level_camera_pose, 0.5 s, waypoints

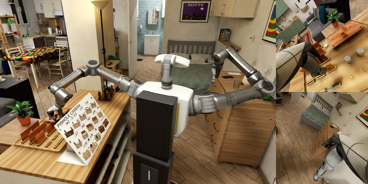R 605 481 1288, 0 100 0, 44 0 90, 104, tips 9 -10 133, 25 112 135, 7 113 135, -11 113 131. L -566 701 1019, 7 100 -1, 98 -7 -19, 10, tips 15 -32 134, 16 -69 135, 7 -47 80, -11 -43 71. Base. Camera 808, 0 42 91, 100 0 0
R651620572500600500544500590104t500500500i500500500m500500500r500500500 L359675505507600499598493481010t500500500i500500500m500500500r500500500 B500500500

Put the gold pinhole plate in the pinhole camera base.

L358683505506600498598493481011r500499500
